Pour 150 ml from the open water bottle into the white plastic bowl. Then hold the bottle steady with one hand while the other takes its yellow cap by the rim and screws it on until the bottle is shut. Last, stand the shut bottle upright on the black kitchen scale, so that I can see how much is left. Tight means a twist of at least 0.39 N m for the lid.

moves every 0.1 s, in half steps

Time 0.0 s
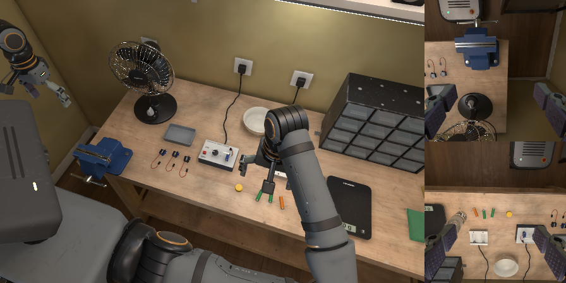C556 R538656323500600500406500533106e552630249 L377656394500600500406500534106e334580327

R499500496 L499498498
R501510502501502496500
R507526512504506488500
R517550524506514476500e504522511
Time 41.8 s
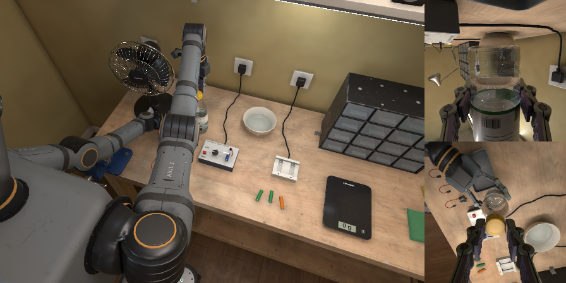C556 R492675422500600500560500580030e483632341 L495716422597518517482501598058e405666349

R499500496503572501500
R499500496503556501500
R501502496503546501500
R501502496500532500500
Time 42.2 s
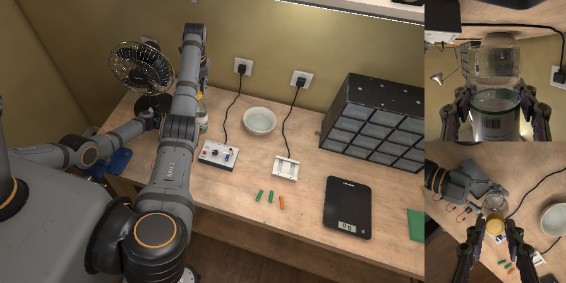C556 R492675422500600500586500550030e483632341 L495716422597518515484502599058e405665350

hold
R501502496500510500500
hold
R500502494
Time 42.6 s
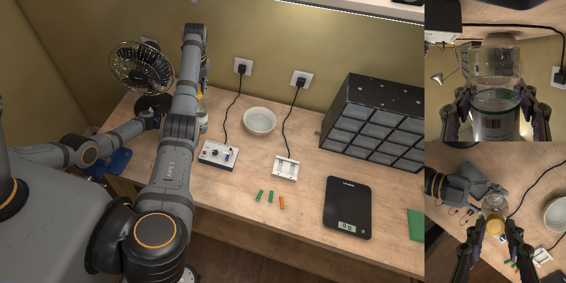C556 R492675422500600500589500545030e483631341 L495716422597519515485502599058e405664351

hold
hold
hold
R500502494500508500500
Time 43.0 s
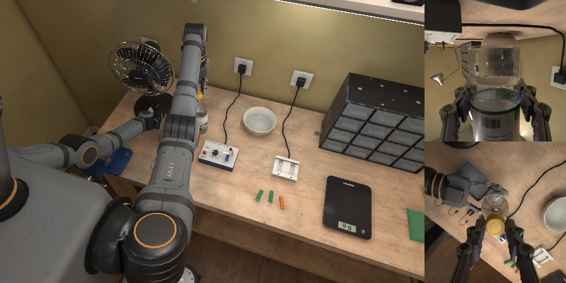C556 R492675422500600500589500545030e483632341 L495716422597519515485502599058e405665351

R500502494500512500500
R500500494500516500500
R500502494500518500500
R500502494500516500500
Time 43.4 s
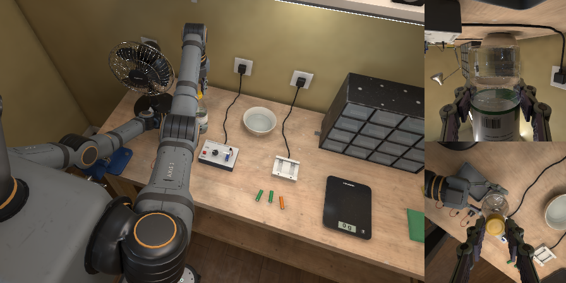C556 R492674422500600500592500540030e483632341 L495716422597519515484502599058e405665351

R500502494500512500500
hold
hold
hold
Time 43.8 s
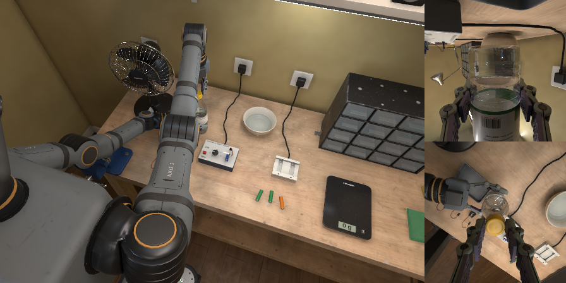C556 R492675422500600500593500537030e483632341 L495716422597519515485502599058e405665351

R500498494500500500500
hold
hold
hold
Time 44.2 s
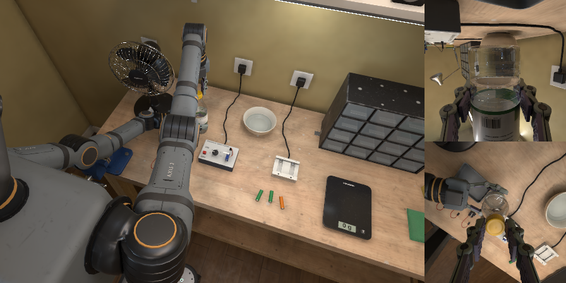C556 R492674422500600500592500538030e483632341 L495716422597519516484501599058e405665350

R500498494500500500500
hold
hold
hold
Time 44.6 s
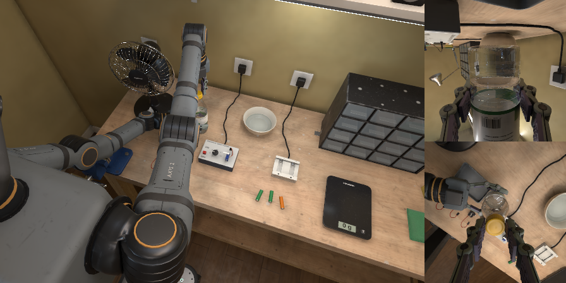C556 R492675422500600501592500539030e483632341 L495716422597519516483501599058e405665350

hold
R498498494500502500540
R498498494500502500540
R498496494500502500540
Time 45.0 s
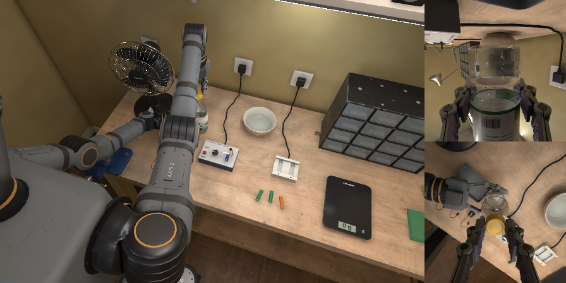C556 R492675422500600501592500539031e483632341 L495716422597519516483501599058e405665350

R498496494500502500540
R500496494500502500540
R500498494500500500540
R500498494500500500540
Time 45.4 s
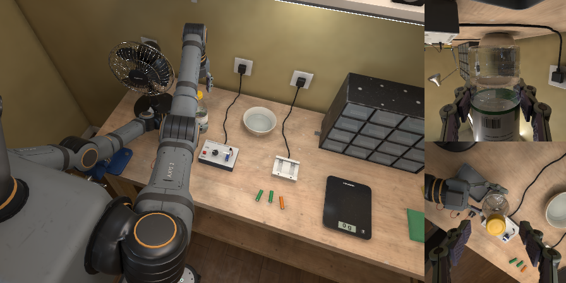C556 R492674422500600501592500538079e483632341 L495716422597519517482501598058e405666349

hold
hold
hold
R499496496
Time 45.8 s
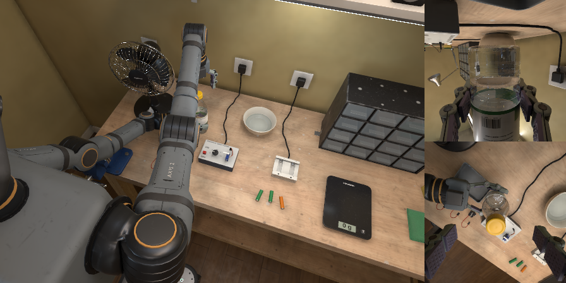C556 R492674422500600500592500538105e483632341 L495716422597519517482501598058e405666349

R501494496503494501500
R502492495503482503500
R504494494506466504500
R506500493508450505500
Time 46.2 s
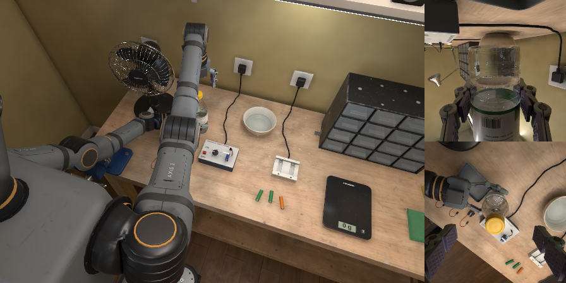C556 R492674422499600502589500545105e484633341 L495716422597519517482501598058e405666349

R506504493513440506500
R506504493516434503500
R504504492518432502500
R502504493517432500500
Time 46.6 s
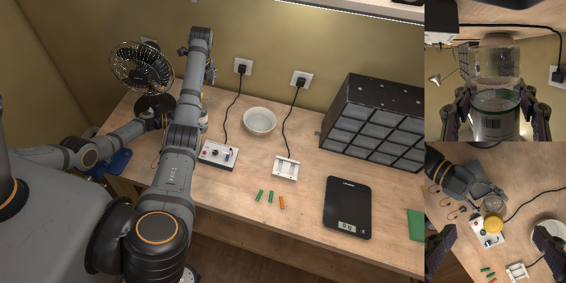C556 R493675422495600508569498573105e484640339 L495716422597519517482501598058e405666349

R501504491518430498500
R501502491519432495500
R501500491521432494500
R498498490521432494500
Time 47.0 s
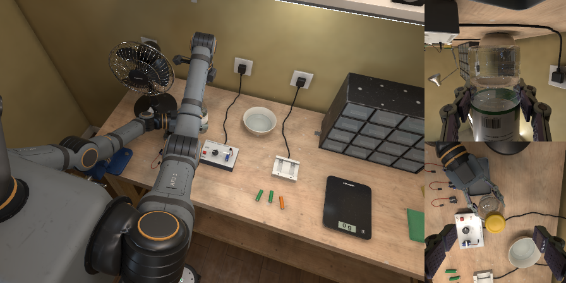C556 R494675421492598516536488592105e484646335 L495716422597519517482501598058e405666349

R498498490523432492500
R498496488524434489500
R498496488526434489500
R497496486527436486500
